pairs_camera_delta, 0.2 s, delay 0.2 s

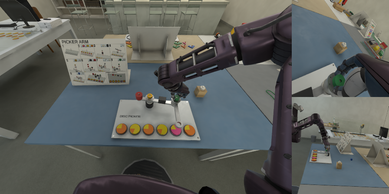R 156 -2 502, 0 63 78, 91 -33 27, 20, tips 7 23 104, 21 52 104, 6 59 105, -8 35 47, -18 35 43. Base. Camera 513, 0 -63 -78

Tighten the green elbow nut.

position x=+3 y=+1 z=-3 rotation rx=-0.2 ry=+0.5 rz=+0.5 grip=+19 thumb thumb_x=+3 thumb_y=-10 thumb_z=+0 index index_x=+0 index_y=+12 index_z=+0 middle middle_x=+0 middle_y=+8 middle_z=+0 ring ring_x=+0 ring_y=+0 ring_z=+3 little little_x=+1 little_y=-2 little_z=+2 | base forward=+0 left=+0 turn_left=+0.0
